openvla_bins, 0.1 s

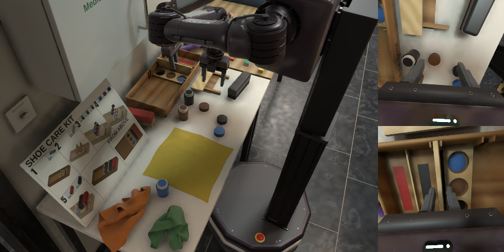R -68 -289 1567, 12 71 69, -41 67 -61, 22. L 100 -187 1368, 0 67 74, 93 28 -25, 68. Base. Camera 1781, 0 -67 -74

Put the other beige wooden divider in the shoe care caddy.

128 128 128 128 128 128 51 128 128 128 128 128 128 158 128 128 128
